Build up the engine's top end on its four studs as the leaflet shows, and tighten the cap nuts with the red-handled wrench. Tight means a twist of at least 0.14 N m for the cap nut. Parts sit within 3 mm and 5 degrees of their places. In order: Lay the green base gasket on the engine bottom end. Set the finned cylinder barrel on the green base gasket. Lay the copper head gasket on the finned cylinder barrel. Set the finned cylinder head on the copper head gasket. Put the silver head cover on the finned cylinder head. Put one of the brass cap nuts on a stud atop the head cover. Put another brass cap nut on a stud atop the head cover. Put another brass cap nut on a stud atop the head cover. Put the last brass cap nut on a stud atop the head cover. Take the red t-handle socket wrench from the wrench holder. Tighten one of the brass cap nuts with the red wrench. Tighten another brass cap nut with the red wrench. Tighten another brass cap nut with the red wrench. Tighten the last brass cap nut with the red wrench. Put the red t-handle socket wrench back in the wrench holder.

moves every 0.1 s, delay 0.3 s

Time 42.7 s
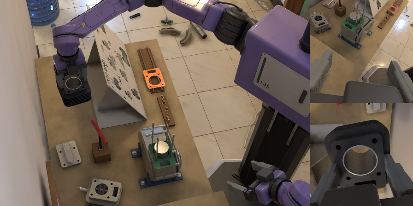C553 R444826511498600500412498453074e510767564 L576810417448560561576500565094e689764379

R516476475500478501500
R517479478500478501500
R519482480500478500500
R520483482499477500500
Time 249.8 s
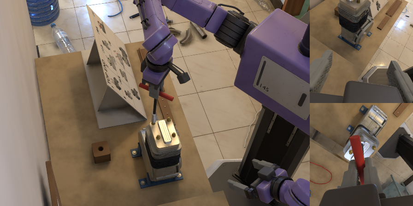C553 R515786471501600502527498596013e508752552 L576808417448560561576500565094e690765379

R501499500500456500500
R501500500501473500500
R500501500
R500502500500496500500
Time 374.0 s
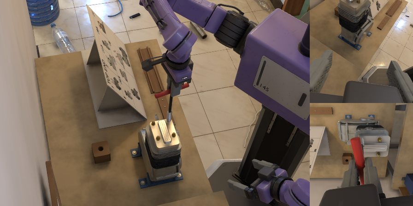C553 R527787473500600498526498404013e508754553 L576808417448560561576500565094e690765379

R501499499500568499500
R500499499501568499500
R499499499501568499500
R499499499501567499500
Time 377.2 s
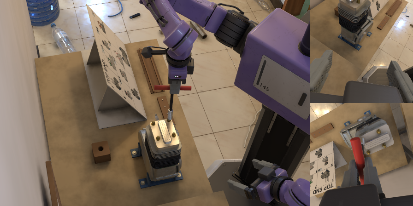C553 R527785474500600498516498401013e508753553 L576808417448560561576500565094e690765379

R499499501500453500500
R499499501500453500500
R498499501500453500500
R498499501500452500500
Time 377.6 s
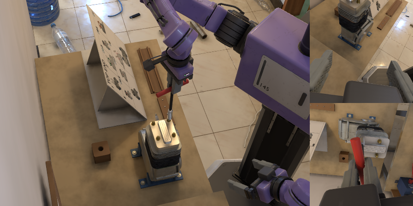C553 R527785474501600498566498425013e509752554 L576808417448560561576500565094e690765379

R497499500500452500500
R498499500500452500500e500502500
R498499500500452500500
R499499500500453500500
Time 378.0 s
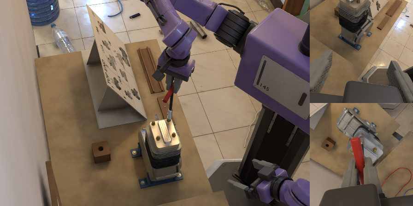C553 R527785475502600499596498471013e509752555 L576808417448560561576500565094e690765379

R499499499500453500500
R499500498500453500500
R499500498500452500500
R499500499500452499500
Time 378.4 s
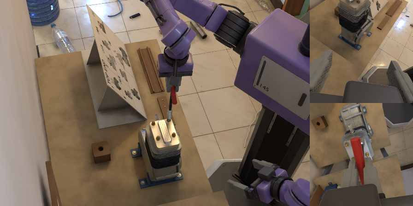C553 R527785475502600500597498526013e509752555 L576808417448560561576500565094e690765379

R500500499500452499500
R500500499500452500500
R500500499500453500500
R500499498500453500500
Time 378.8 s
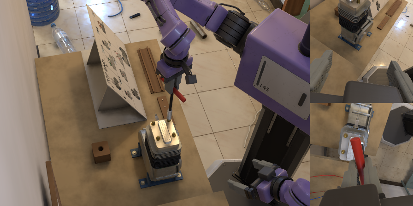C553 R527785475502600501568498573013e510751555 L576808417448560561576500565094e690765379

R500499498500453500500
R500499498500452500500
R501499498500452500500
R501499498500453500500
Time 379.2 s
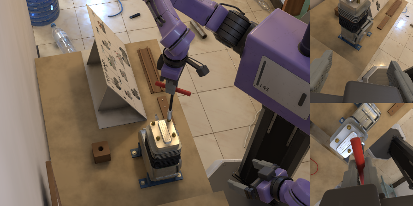C553 R526785475501600502526498597013e510750554 L576808417448560561576500565094e690765379

R501499498500460500500
R501499499500468500500
R501500499500480500500
hold
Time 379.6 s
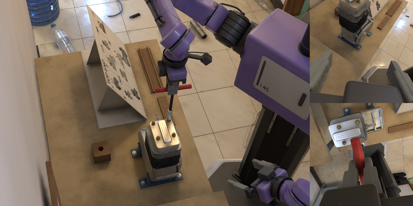C553 R526785475500600503465498594013e510749554 L576808417448560561576500565094e690765379

R501502500
R500503501
R500504501
R500505500
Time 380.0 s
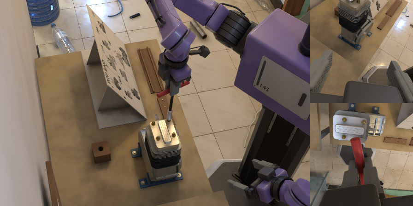C553 R526785474499600502444498583013e510748554 L576808417448560561576500565094e690765379

hold
hold
hold
hold
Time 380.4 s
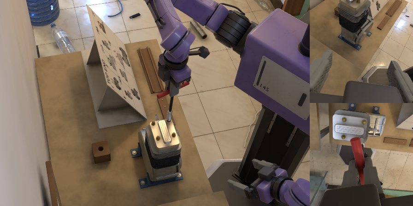C553 R526786475499600502444498583013e510749554 L576808417448560561576500565094e690765379

R500500500500508500500
R500500501500517500500
R500500501500529500500e497505500
R500500501500538500500
R500500501500543500500
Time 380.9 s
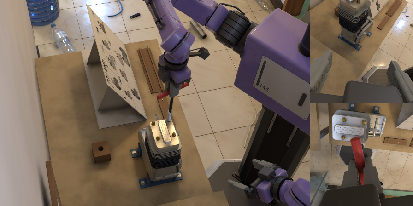C553 R526787474500600503448498585013e510749554 L576808417448560561576500565094e690765379

R500500501500545500500
R500500502500545500500
R500500502500546500500
R501500502500546500500
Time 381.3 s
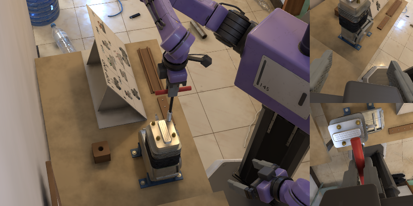C553 R526787475500600503488497599013e509750554 L576808417448560561576500565094e690765379

R501500503500546500500
R501500503500545499500
R501500503500545499500
R501499502500545499500
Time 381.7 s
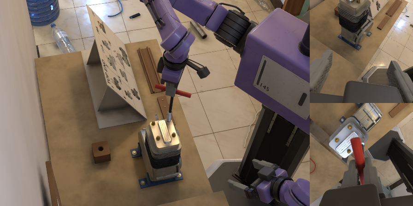C553 R527787475501600502541498591013e509751554 L576808417448560561576500565094e690765379

R502499502501546499500
R502499502501546500500
R502499502501546500500
R502499502501545500500
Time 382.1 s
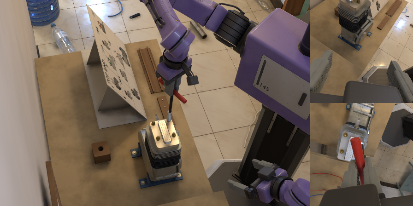C553 R527787475502600500581498558013e509752555 L576808417448560561576500565094e690765379

R502499502500545499500
R503499502500545499500
R503499501501546499500
R503499500501546499500e498503496
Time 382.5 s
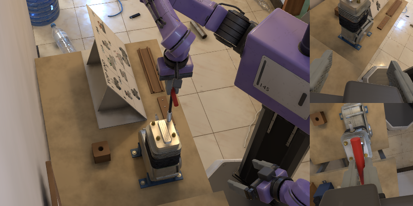C553 R527787475502600499600498509013e509753555 L576808417448560561576500565094e690765379

R503499500501546499500
R503499500501545500500
R503499500501545499500
R503499500501545499500
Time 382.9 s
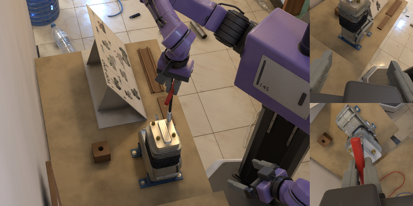C553 R527787474502600498590498457013e509754555 L576808417448560561576500565094e690765379

R502499499500546499500
R502499499501546499500
R502499498501546499500
R502500498500546499500
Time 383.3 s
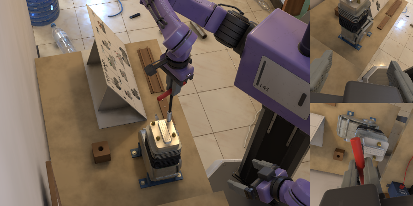C553 R527787474500600497556498417013e509754554 L576808417448560561576500565094e690765379

R502500498500545499500
R501500498500545499500
R501500498500545499500
R501499498500546499500
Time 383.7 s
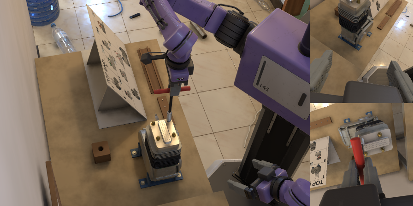C553 R527787473499600498505498400013e508754553 L576808417448560561576500565094e690765379

R501499498500546499500
R501500498500546499500
R501500499499545499500
R501500499499545499500
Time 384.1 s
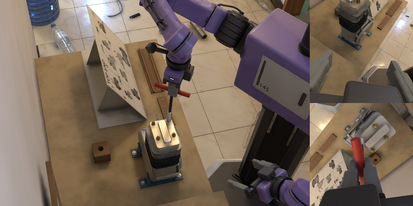C553 R526787473498600499454498411013e508754552 L576808417448560561576500565094e690765379

R500500499499546499500e497506498
R499500498500546499500
R499499498500545499500
R499499499500539499500
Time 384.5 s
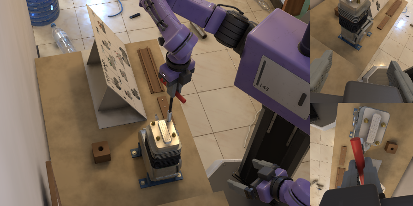C553 R526787473497600500415497447013e507754552 L576808417448560561576500565094e690765379

R499499500499531500500
R499498501499516500500
R500496501499504500500
R500493500
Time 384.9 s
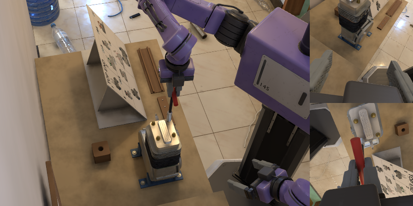C553 R526788473498600501400498494013e507755551 L576808417448560561576500565094e690765379

R501492500500498500500
R501494500
hold
hold
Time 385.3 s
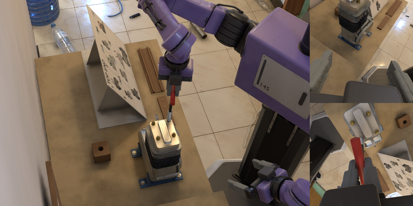C553 R526786474498600501400498502013e507755551 L576808417448560561576500565094e690765379

hold
R500499500500492500500
R501499500500482500500
R501499500500470500500
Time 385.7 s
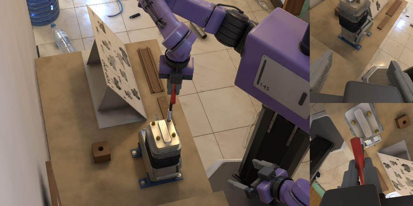C553 R526785474498600501400498502013e507755551 L576808417448560561576500565094e690765379

R501499501500461500500
R501500501500455500500
R502500501500453500500
R502500501500453500500
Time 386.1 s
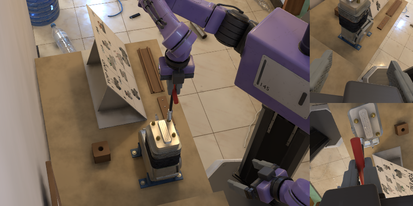C553 R526785473498600500404498473013e507754551 L576808417448560561576500565094e690765379

R502500501500453501500
R502500502500453501500
R502500502500452500500
R501500502500452500500
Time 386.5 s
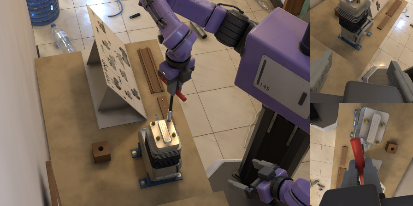C553 R526785473498600499432498427013e507753552 L576808417448560561576500565094e690765379

R500500502500452500500
R500499502500453500500
R500499502500453500500
R500499502500453500500
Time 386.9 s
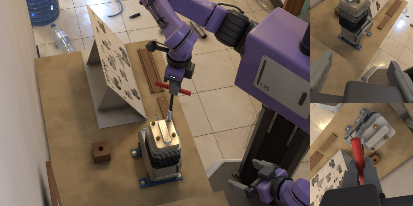C553 R527786473499600498481498402013e508753553 L576808417448560561576500565094e690765379

R499499502500452500500
R499499502500452500500
R499499502500452500500
R499499501500452500500e500502501
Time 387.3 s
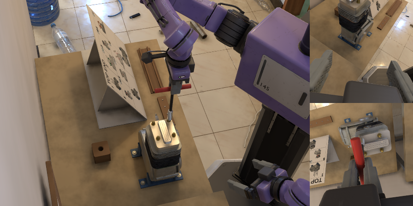C553 R528785474500600498536498407013e508752554 L576808417448560561576500565094e690765379

R499499501500452500500
R499499501500453500500
R499499501500453500500
R498500501500453500500
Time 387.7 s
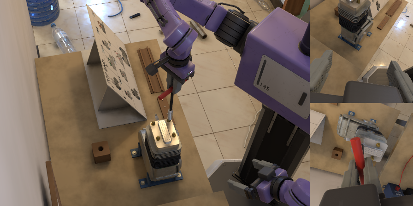C553 R528785474501600498580498440013e509752554 L576808417448560561576500565094e690765379

R498500500500452500500
R498499500500452499500
R498499500500452499500
R498499500500452500500
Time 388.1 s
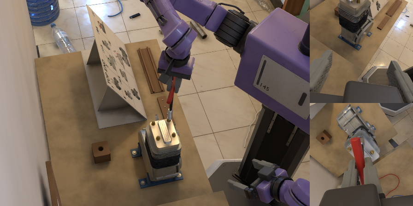C553 R528785475502600499600498491013e509752555 L576808417448560561576500565094e690765379

R499499500500453500500
R499499500500453500500
R500499499500453500500
R500500499500452500500
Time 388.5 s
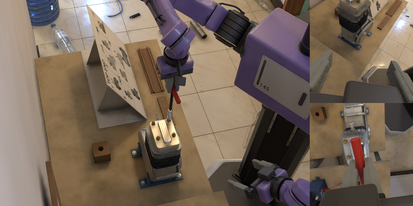C553 R527785475502600500589498546013e509751555 L576808417448560561576500565094e690765379

R500500498500452500500
R499500498500452500500
R499499498501452500500
R499499499501453500500
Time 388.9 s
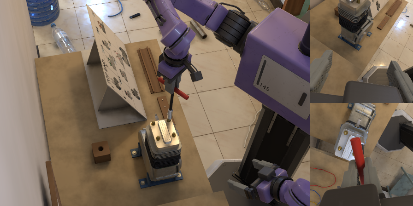C553 R527785476502600501551498586013e510750555 L576808417448560561576500565094e690765379

R499499499500453500500
R500499499500453500500e499501499
R500500498500453500500
R501500498500459500500
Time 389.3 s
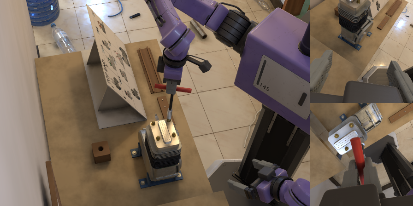C553 R526785475500600503498497600013e510749555 L576808417448560561576500565094e690765379

R501499498500468500500
R502499498500480500500
R502500498
R501501498
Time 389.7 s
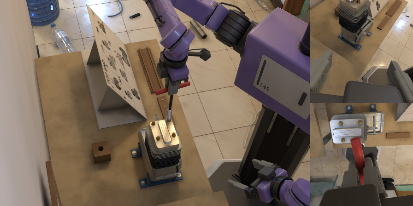C553 R525785475499600502451498587013e510749554 L576808417448560561576500565094e690765379

R500502499
R500504500
R500504500
R500503500
